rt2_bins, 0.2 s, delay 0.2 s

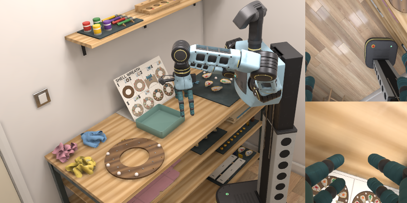R 368 -476 102, 12 -5 -99, 43 90 1, 29, tips 18 -22 131, 19 23 131, -19 23 131, -19 -23 131. L 452 356 525, 0 0 -100, 0 -100 0, 112, tips 19 66 131, 19 -66 131, -19 -66 131, -19 66 131. Base. Camera 599 1471 1242, -2 -85 -53, -99 9 -10

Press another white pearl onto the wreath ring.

0 112 93 129 129 129 115 189 128 128 128 128 128 128 128 128 128 128 128 128 128 128 128 128 128 128 0 128 128 128 128 128 128 128 128 128 128 128 128 128 128 128
